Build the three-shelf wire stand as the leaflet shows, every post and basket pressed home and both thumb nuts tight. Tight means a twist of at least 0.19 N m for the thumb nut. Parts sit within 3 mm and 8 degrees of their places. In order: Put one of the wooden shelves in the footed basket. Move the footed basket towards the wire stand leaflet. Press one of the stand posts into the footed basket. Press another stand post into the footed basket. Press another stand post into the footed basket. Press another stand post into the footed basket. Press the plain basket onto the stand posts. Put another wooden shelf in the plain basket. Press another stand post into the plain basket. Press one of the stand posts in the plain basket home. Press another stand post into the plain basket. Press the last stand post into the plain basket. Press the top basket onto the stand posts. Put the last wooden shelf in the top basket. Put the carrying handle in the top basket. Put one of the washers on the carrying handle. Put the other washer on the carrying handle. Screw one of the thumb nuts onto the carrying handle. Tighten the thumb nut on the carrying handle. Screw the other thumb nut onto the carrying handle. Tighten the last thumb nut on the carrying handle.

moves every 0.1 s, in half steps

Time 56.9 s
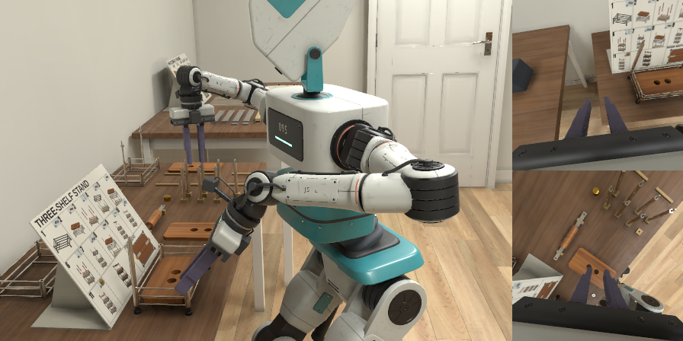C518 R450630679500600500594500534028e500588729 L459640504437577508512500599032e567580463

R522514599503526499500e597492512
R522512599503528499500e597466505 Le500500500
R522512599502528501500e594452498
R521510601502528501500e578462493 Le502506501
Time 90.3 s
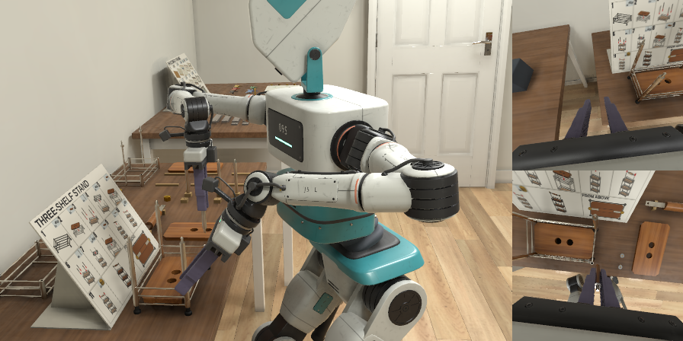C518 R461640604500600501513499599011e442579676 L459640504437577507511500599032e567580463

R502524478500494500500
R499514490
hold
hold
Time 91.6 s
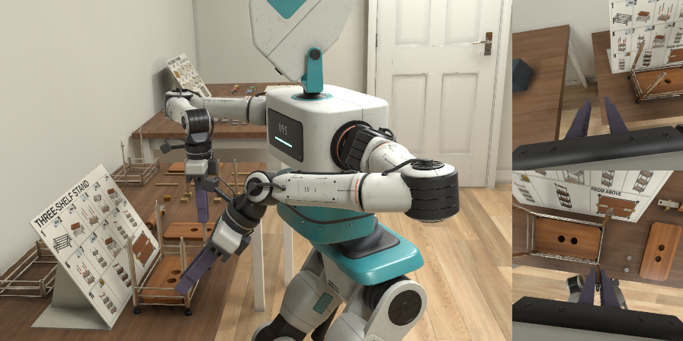C518 R461647601500600501510499599011e440582672 L459640504437577507512500599032e567580463

R500512500
R500510500
R500510500e501498503
R500510500
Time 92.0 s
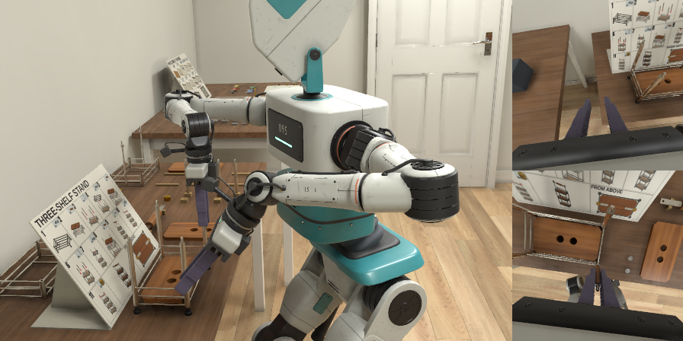C518 R461649600500600501510499599011e440583672 L459640505437577507512500599032e567580464

R500508500
R500506500
R500508500
R500510500
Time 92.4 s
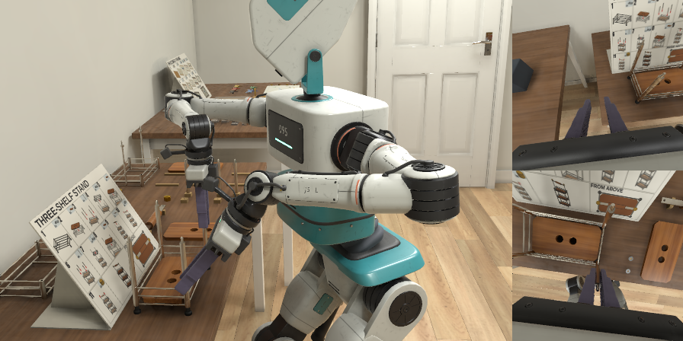C518 R461650600500600501510499599011e441583672 L459640505436577507512500599032e567580464

R500512500
R500500500
hold
hold
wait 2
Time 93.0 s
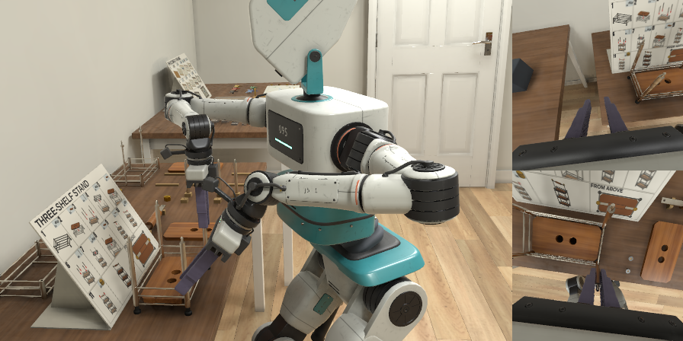C518 R461650601500600501510500599011e441583672 L459640504437577508512500599032e567580464

hold
R500500500500500500519
hold
hold
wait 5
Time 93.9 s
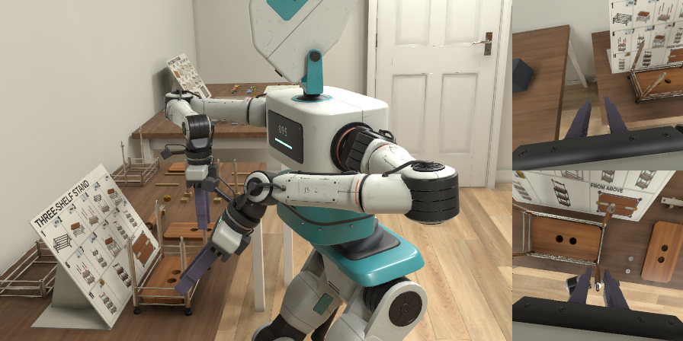C518 R461650601500600501510499599030e441583672 L459640504437577508512500599032e567580464

R500488500
R500474500
R498450499
R498430499
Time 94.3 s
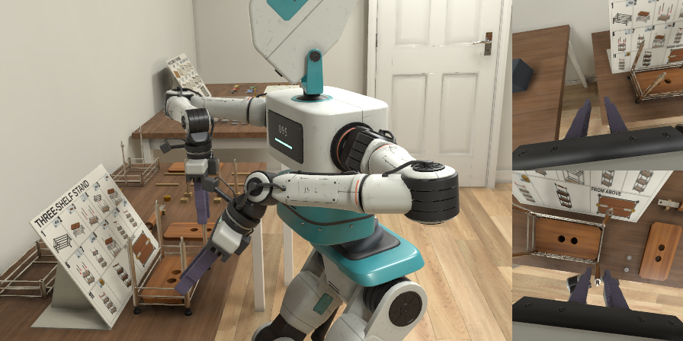C518 R461644600500600500510500599030e441581672 L459640504437577508512500599032e567580464

R498418499
R494418501
R475428513
R452442524
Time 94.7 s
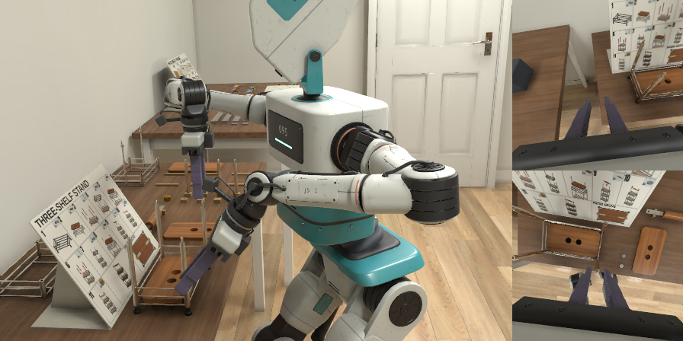C518 R459627601499600500510500600030e442573673 L459640504437577508512500599032e567580464

R430468536e514494542
R418490543
R413500544
R414500542
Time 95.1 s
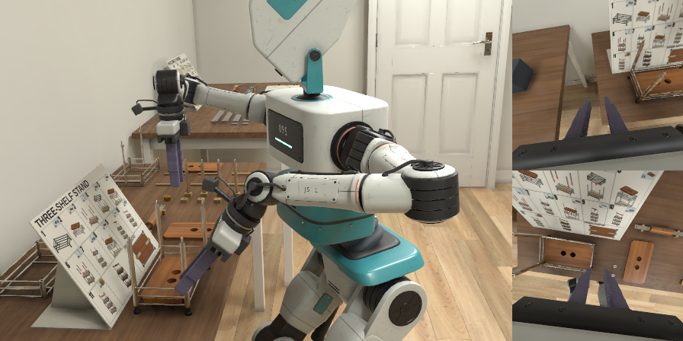C518 R442623610500600500510500600030e445574682 L459640505437577508512500599032e567580464

R413498540
R413496540
R413498540
R411500538
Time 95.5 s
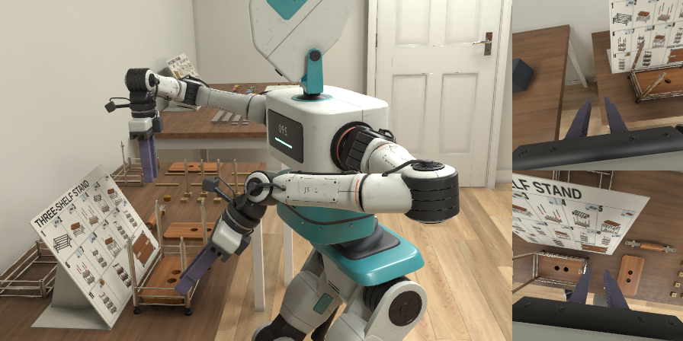C518 R423622619501600500510500600030e446576686 L459640504437577508512500599032e567580464

R414500538501502503500
R422498533
R441498526
R463500517
